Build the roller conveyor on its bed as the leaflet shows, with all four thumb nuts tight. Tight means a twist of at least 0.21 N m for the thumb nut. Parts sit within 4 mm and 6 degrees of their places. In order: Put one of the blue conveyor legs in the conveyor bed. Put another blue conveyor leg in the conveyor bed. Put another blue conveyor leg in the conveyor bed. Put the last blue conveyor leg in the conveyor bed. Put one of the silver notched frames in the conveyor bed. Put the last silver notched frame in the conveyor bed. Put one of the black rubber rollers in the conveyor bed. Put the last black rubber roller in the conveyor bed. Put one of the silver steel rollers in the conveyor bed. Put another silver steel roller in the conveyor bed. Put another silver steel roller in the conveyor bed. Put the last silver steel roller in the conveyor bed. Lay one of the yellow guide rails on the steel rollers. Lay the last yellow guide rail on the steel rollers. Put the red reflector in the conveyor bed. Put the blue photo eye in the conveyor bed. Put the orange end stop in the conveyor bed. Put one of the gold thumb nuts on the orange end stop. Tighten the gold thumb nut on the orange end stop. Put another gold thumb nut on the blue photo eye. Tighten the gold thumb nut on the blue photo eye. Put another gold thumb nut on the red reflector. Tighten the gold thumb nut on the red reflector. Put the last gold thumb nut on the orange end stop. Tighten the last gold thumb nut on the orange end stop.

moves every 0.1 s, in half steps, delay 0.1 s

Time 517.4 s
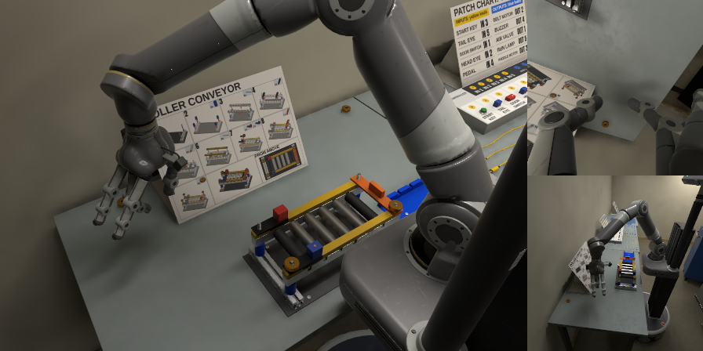C543 R435664413499600500435499424042t500466675i530625657m500531678r470624657e525558402

R439538546502520504500
R447542555502518504500
R450544555503518505500
R447542555503518505500
R447538555502518504500
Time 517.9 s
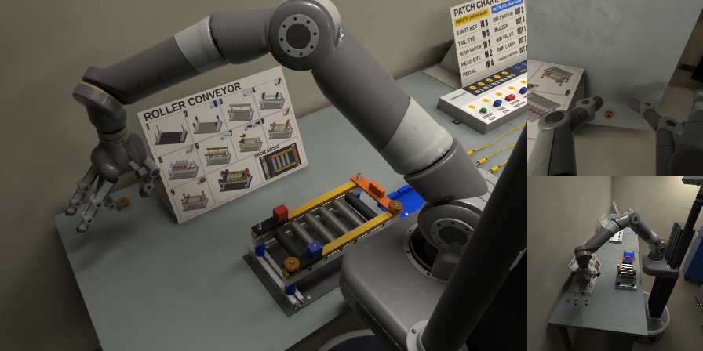C543 R418675425497600502422499438042t500466675i530625657m500531678r470624657e511574407

R449540559502518504500
R452544559503516505500
R462540554
R474536553
R478534554
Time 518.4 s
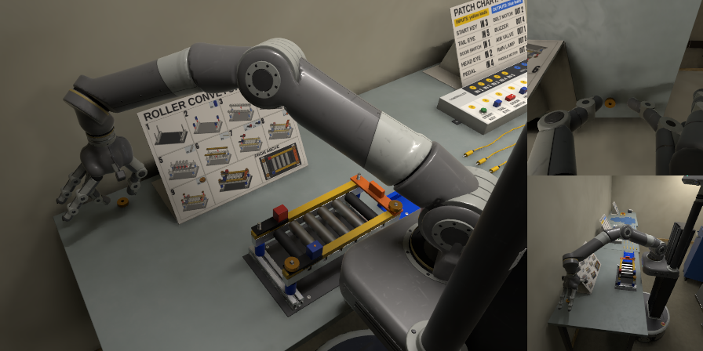C543 R406686440495600503414498448042t500466675i530625657m500531678r470624657e501593411

R482532549
R488520529
R495506509
hold
hold
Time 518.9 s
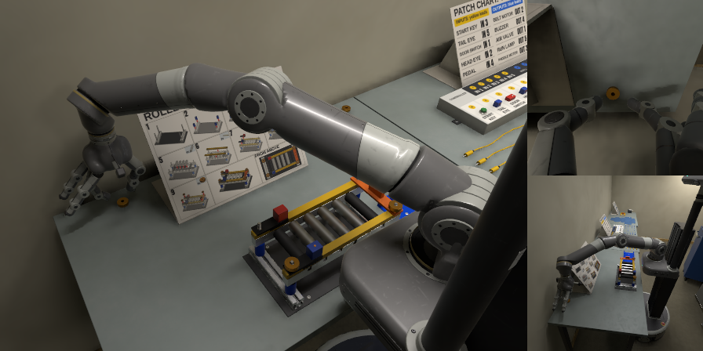C543 R402692448495600504415497448042t500466675i530625657m500531678r470624657e498603413

hold
R502500501500502500500
R500506503
R499516504
R498524506
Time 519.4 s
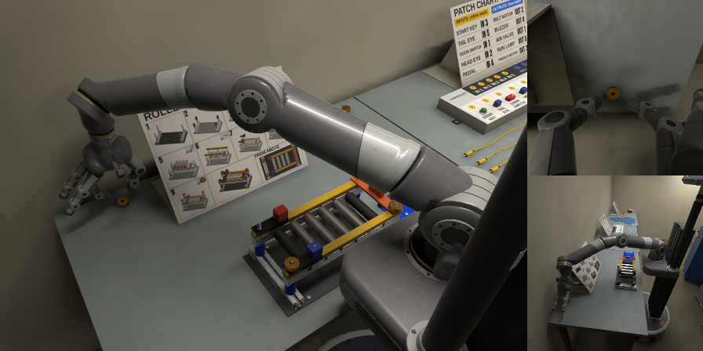C543 R402693448495600504414497449042t500466675i530625657m500531678r470624657e498604413

R498524509
R499526507
R500526503
R500524500
R500524500
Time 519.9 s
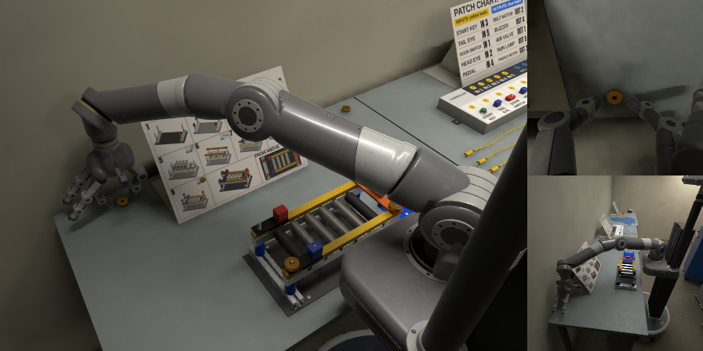C543 R402700450495600504414497449042t500466675i530625657m500531678r470624657e497609414

R500520500
hold
Rt500500501
R500504500
Rt500499501
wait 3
R501504498t500504500m500496500
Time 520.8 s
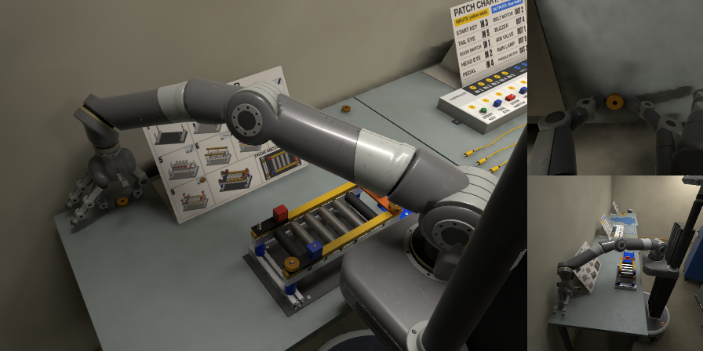C543 R402703450495600504414498449041t500467676i530625657m500531678r470624657e496610414

Rt500505500m500495500
hold
Rt500505500m500495500
Rt500505500m500495500
hold
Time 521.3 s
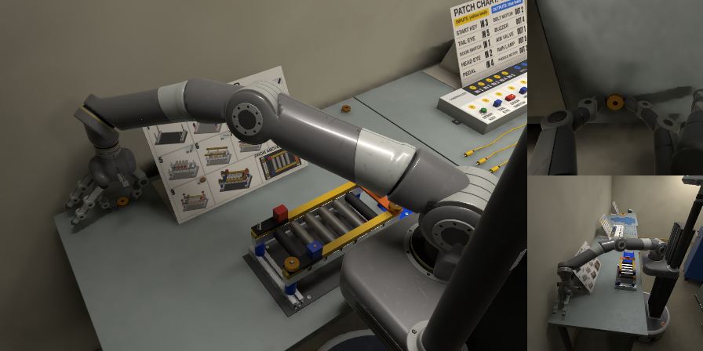C543 R402703450495600504414498449031t500471676i530625657m500525678r470624657e496610414

Rt500505500m500495500
Rt500501500m500498500
Rt500504498i500497503m500493497r500497503
Rt500508497i500493506m500487495r500493506
Rt500510497i500493506m500486495r500493506
Ri500492506r500492506
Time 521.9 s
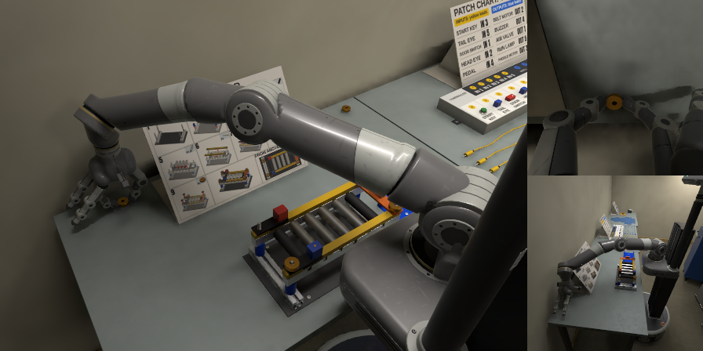C543 R402703450495600504414498449025t500473675i530620661m500522677r470620661e496610414

Ri500492506r500492506
Ri500492506r500492506
Ri500492505r500492505
R500502500i500492505r500492505
R500492500i500492505r500492505
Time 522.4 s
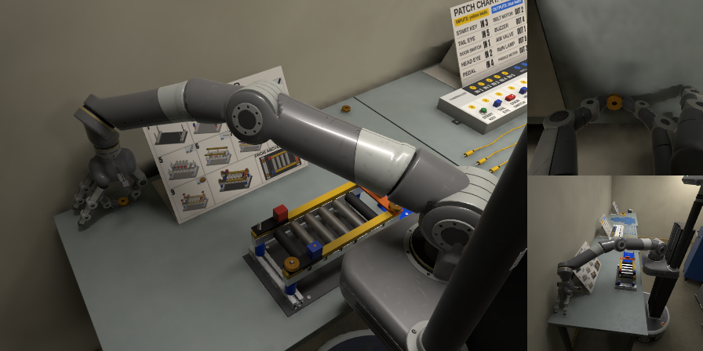C543 R402703450495600504414498449025t500474675i530608669m500522677r470608669e496610414

R500480497i500492505r500492505
R501470493
R501466488
R503466487
R505466484
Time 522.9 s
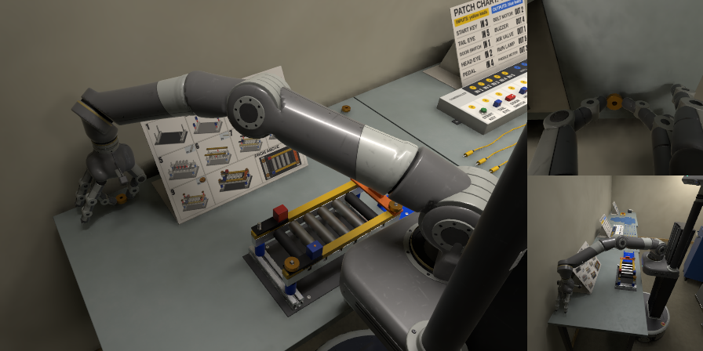C543 R402696448494600504414497449025t500474675i530600675m500522677r470599675e498603413

R511464473
R518460464
R522460456
R522462456
R522462456
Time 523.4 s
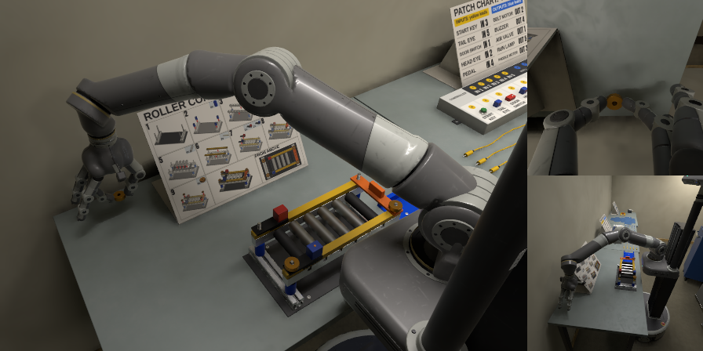C543 R406686439494600504414497449025t500474675i530599675m500522677r470599675e503588410

R525462456
R537460456500506500500
R552458457500510500500
R557458456498510499500
R555460456498512499500
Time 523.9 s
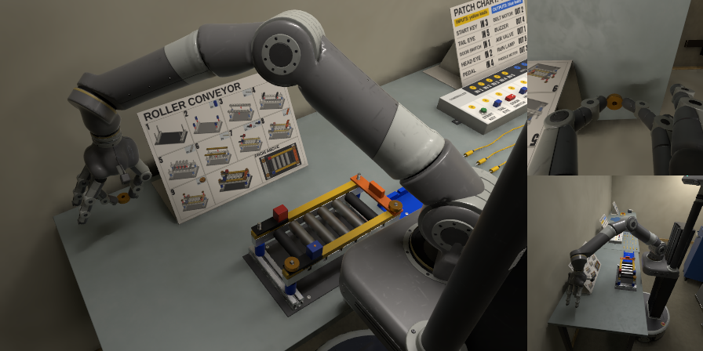C543 R417675426494600505412497453024t500474675i530599675m500522677r470599675e513569404

R555462456498512499500
R556460455500510497500
R559458454500510497500
R560462456498512499500
R575474470498516499500
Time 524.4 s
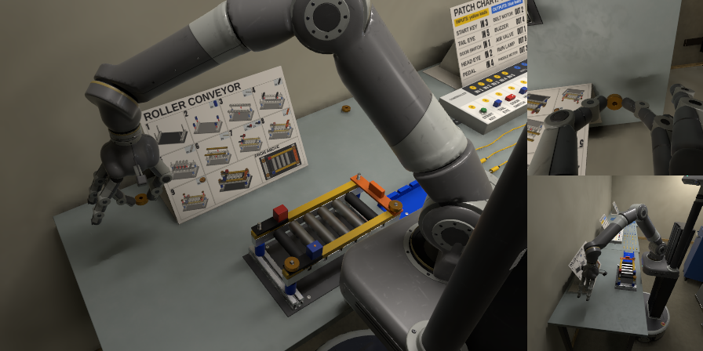C543 R432665414494600505407497463024t500474675i530599675m500522677r470599675e528553395

R591486485498518499500
R596492491498520499500
R594494490500520497500
R594492487500520497500
R595490488498520499500
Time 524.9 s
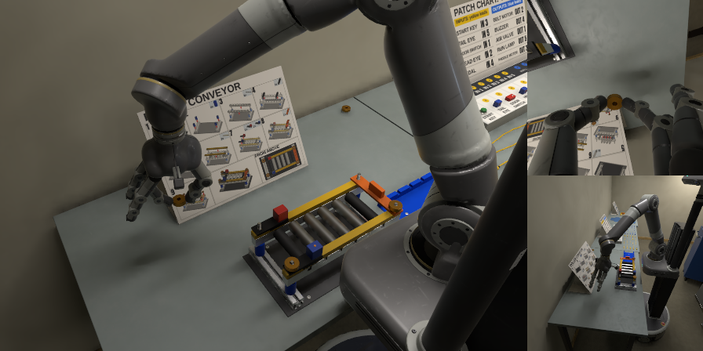C543 R457661410495600506402496480024t500474675i530599675m500522677r470599675e547541387

R597490490498520499500
R597494490500520497500
R597496490500518497500
R593498489500518497500
R566504491
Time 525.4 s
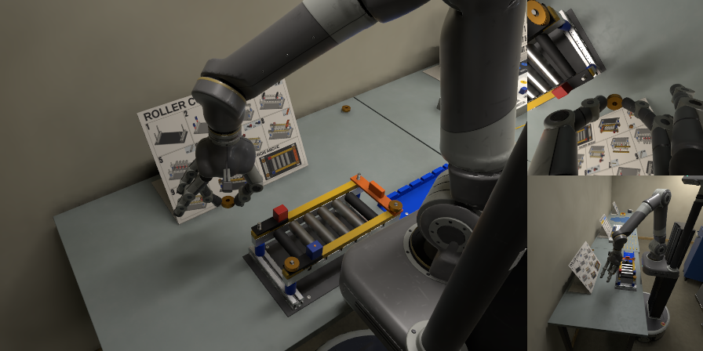C543 R484659407496600506400496499024t500474675i530599675m500522677r470599675e567534376

R533510493
R517514495
R517514495
R518514496
R518514496
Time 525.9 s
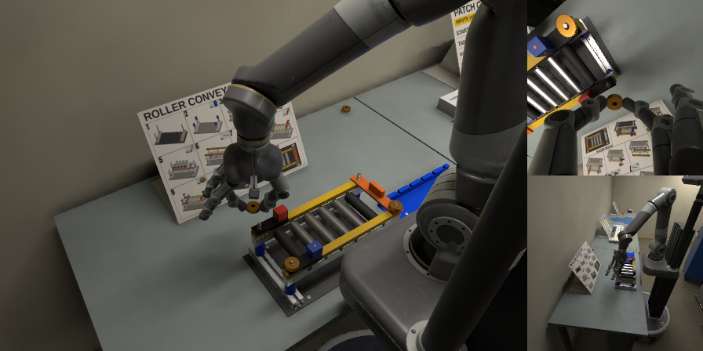C543 R493663405497600506400497502024t500474675i530599675m500522677r470599675e570534374

R510508497
hold
R500500500
hold
R501500498500502500500
R502502494
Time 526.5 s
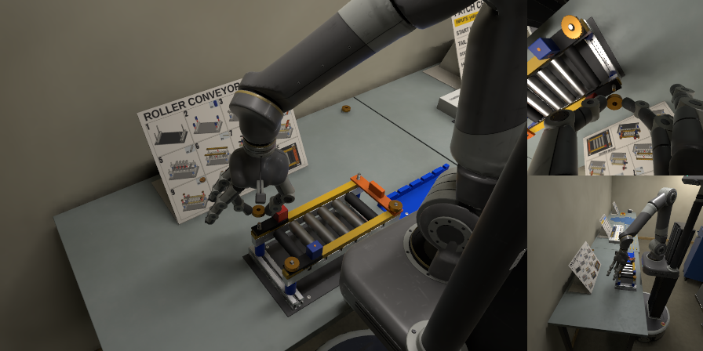C543 R495664404497600506400497502024t500474675i530599675m500522677r470599675e570534374

R501506488
R501506486
R501506486
R500504490
R498504496
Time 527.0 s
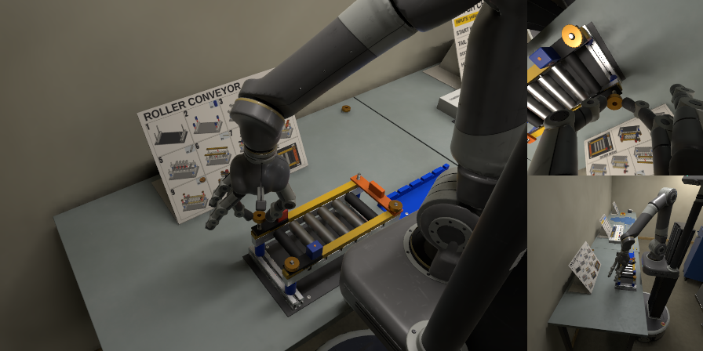C543 R495666401497600507400497503024t500474675i530599675m500522677r470599675e570534373

R497504500
R499506502
hold
hold
hold
